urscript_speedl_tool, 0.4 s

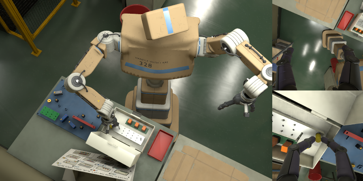R -179 1625 531, 0 100 1, -99 0 11, 13, tips 0 -13 147, 0 16 148. L 448 1201 471, 0 100 0, -100 0 8, 126, tips 0 75 146, 0 -74 147. Base. Camera 1718, -1 90 43, 100 1 0

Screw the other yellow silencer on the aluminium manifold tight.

speedl(in_tool([0.001, 0.001, 0.001, -0.01, 0.01, 0.99]), a=5) # right
rq_move(255) # right
set_thumb([0.000, 0.047, -0.029]) # right
set_index([0.000, -0.088, -0.050]) # right
speedl(in_tool([0.000, 0.000, 0.000, 0.00, 0.00, 0.00]), a=5) # left
rq_move(0) # left
set_thumb([0.000, 0.000, 0.000]) # left
set_index([0.000, 0.000, 0.000]) # left
set_base([0.000, 0.000, 0.000])
